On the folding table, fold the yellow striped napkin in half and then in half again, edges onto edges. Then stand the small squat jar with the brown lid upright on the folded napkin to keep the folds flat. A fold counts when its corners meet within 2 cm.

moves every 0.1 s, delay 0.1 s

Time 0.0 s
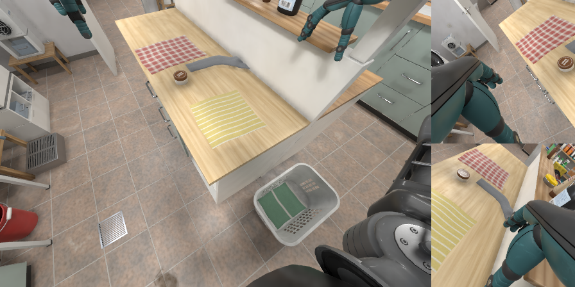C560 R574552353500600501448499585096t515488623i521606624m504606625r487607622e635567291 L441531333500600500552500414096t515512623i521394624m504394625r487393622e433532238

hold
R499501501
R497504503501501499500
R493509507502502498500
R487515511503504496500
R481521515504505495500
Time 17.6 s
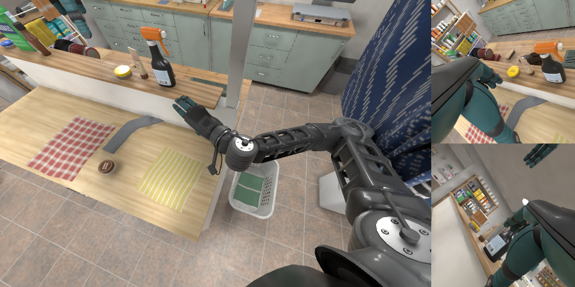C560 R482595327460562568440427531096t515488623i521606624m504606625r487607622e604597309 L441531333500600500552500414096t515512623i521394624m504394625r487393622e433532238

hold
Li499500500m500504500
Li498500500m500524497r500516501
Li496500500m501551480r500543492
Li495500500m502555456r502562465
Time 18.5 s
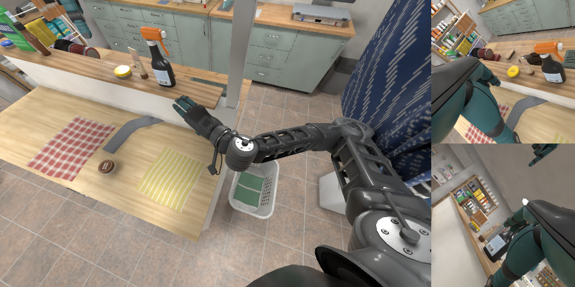C560 R482595327460562567440427531096t515488623i521606624m504606625r487607622e604597309 L441531333500600500552500415071t515512623i515396624m506456578r490460571e433532238

Lr500499495
Ri499500500m500496500
Ri497500500m500476497r500484501
Ri496500500m501449480r500456492
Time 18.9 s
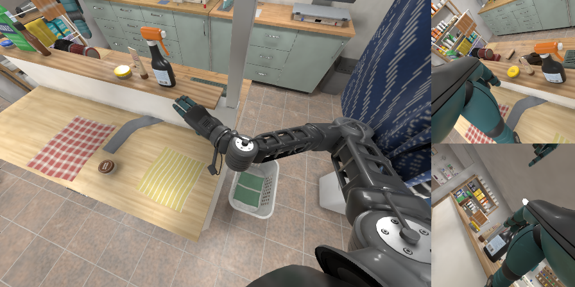C560 R482595327460562567440427531096t515488623i520606624m504599625r488603622e604597309 L441531333500600500552500414071t515512623i515396624m506456575r490460566e433532238

Ri495500500m502445456r502438465
Rm502466457r503452448
Rm501488473r502478457
Rr501496480
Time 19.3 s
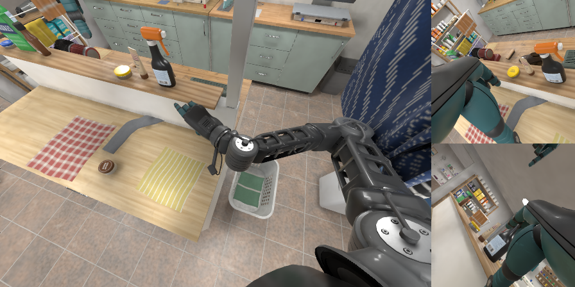C560 R482595327460562568440427531072t515488623i515605624m506545580r490540574e604597309 L441531333500600500552500414071t515512623i515396624m506456575r490459566e433532238

Rm500499495r500499494
Rr500501496
hold
hold
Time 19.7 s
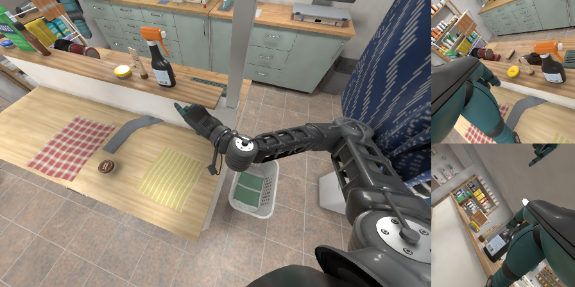C560 R482595327460562567440427531072t515488623i515605624m506544575r490540566e604597309 L441531333500600500552500414071t515512623i515396624m506456575r490459566e433532238

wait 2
R499502499500500499500
R497505498501500497500e495508499
R495509497501500495500e491515498
R494514496502500493500e488522495
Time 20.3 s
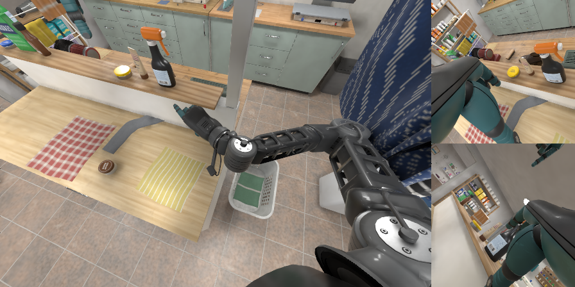C560 R481597326462563568437429531072t515488623i515605624m506544575r490540566e602600309 L441531333500600500552500414071t515512623i515396624m506456575r490459566e433532238

R493518495502501491500e485528493
R493522494502501489500e482533489
R493526493501501487500e480538485
R496530493500501485500e480542478
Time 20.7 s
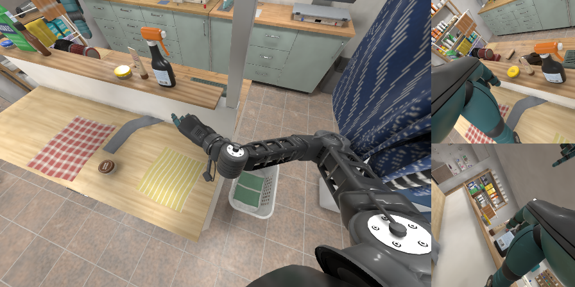C560 R478606324473566570427439530072t515488623i515605624m506544575r490540566e595614304 L441531333500600500552500415071t515512623i515396624m506456575r490459566e433532238

R498534493499502484500e480544472
R501537492497501483500e480544466
R504539491496501481500e482542461
R508541491495500481500e483539456
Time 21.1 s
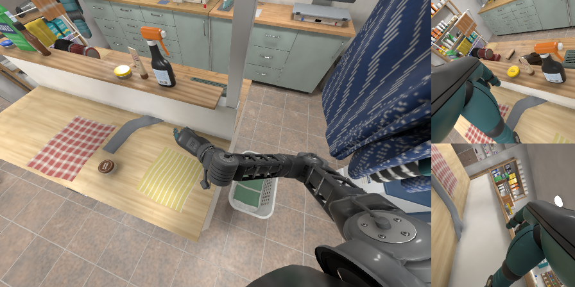C560 R479622321492573568414461533072t515488623i515605624m506544575r490540566e587632290 L441531333500600500552500414071t515512623i515396624m506456575r490459566e433532238

R511542491494500481500e486535453
R514543490492499481500e488530453
R514540488492498483500e489523455
R514537488492498485500e491518459
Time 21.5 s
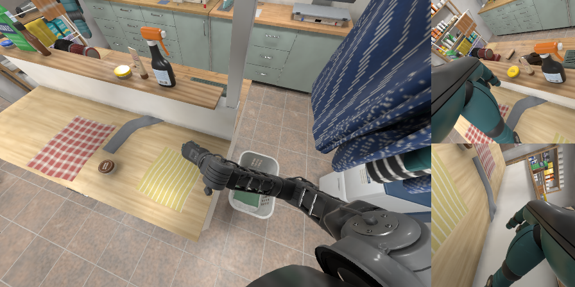C560 R485640316512580559407488534072t515488623i515605624m506544575r490540566e582645270 L441531333500600500552500414071t515512623i515396624m506456575r490459566e433532238

R514531488493498487500e492514464
R512525490494498490500e494509471
R509518492495499493500e496506479
R505510496497500496500e497503488
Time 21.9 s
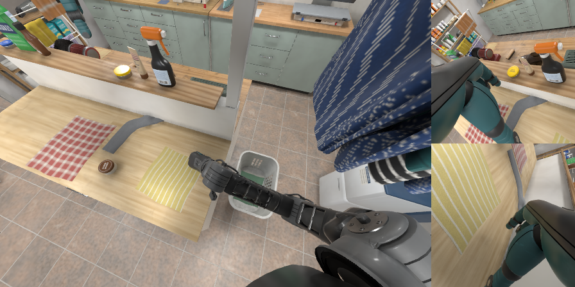C560 R491652312523582552405506532072t515488623i515605624m506544575r490540566e580649258 L441531333500600500552500414071t515512623i515396624m506456575r490459566e433532238

R502504499499500498500e498501496
hold
R500499500
hold
hold
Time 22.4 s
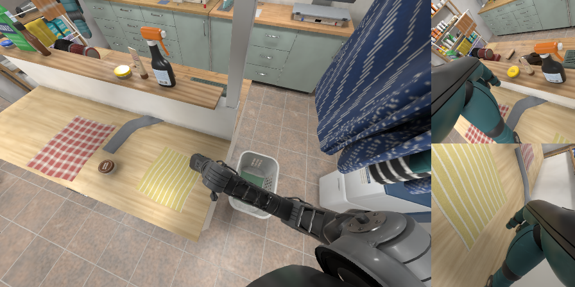C560 R491652311524582551406508532072t515488623i515605624m506544575r490540566e579650257 L441531333500600500552500414071t515512623i515396624m506456575r490459566e433532238

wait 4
R500501500t500510502i500484502 L503514493500508500500t500490501i500511501
Rt500512502i500482502 L506529485501515500500t500488501i500512501
R500502499t500513501i500485501 L506537481501518499500t500486501i500513500
R500502500t500510500i500490500 L507535481501519499500t500488500i500510500
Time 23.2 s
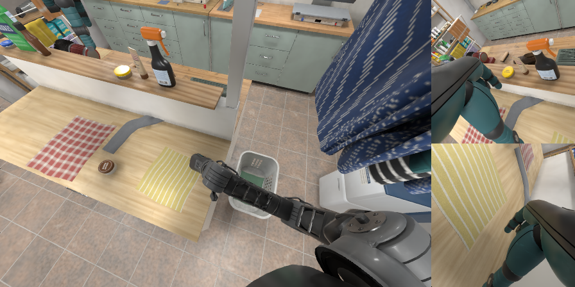C560 R491653311524582551406508532054t515498625i515590626m506544575r490540566e580650256 L443539329500600501539501408055t515502624i515408626m506456575r490459566e420541234

Rt500509500i500496500 L507536481500519499500t500491500i500504500
R500501500t500509500i500496500 L507536481500519499500t500489500i500510500m500500499r500500499e471529484
R500501500t500503500i500496500m500500499 L507536481500519499500t500496500i500504500r500501500e474528483
R500502500t500513499i501483498m500500497r500500498 L507536481500519500500t500490500i500510500r500500499
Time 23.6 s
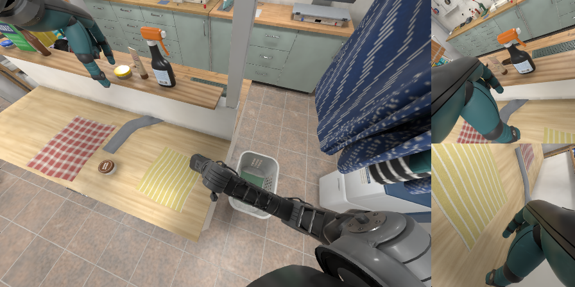C560 R491653311524582551406508532040t515509625i515583626m506544575r490540566e580650256 L446554321501600502513501401038t515489624i515418626m506456574r490459565e407554227

R500502500t500502500i500499500m500499500r501500500 L507536482500519500500t501476496i502522496m500500497r500500498
Rt500499500i500502500m500500501r500500501 L507535482500519499500t500501500i500498500m500500501r500500501
R500501500t500496500i500509501r500500501 L507535482500518499500m500500501
R500502500i500504500 L507536482500518499500
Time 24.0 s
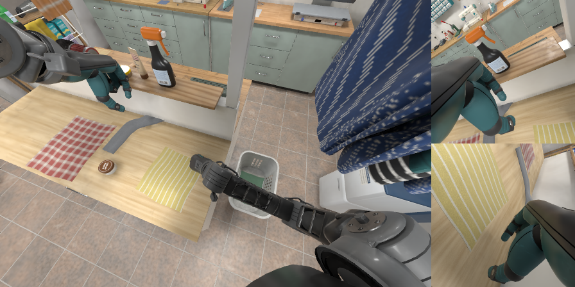C560 R491654311524582551406508532035t515512625i515579625m506544574r490540566e580650256 L449569313502600502485502401022t516479624i516427625m506456573r490460565e399566221

L507536482500519499500
R500501500 L507536482500519499500
R500501500 L508536482500518499500e491522482
R500502500 L507536482500518500500
